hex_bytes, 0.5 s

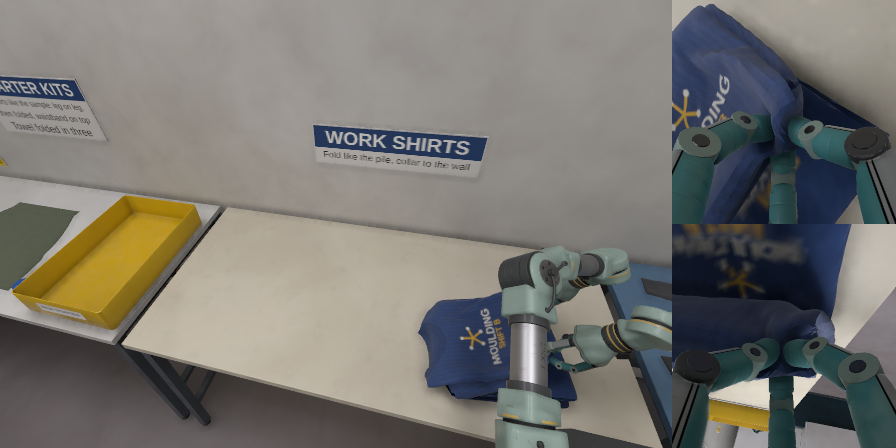R 506 849 431, -46 86 21, -56 -10 -82, 6, tips 0 -12 146, 8 4 146, -12 4 146. L 526 851 618, -39 87 30, 59 -2 81, 5, tips 0 9 146, 11 -7 146, -8 -6 145. Base. Camera 1045, -3 66 75, 100 4 0

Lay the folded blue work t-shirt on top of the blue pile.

A0A7308DB77D75D80AEDC8008008008008008008008008005E68938F38888BF814F13800800800800800800800800800800800800
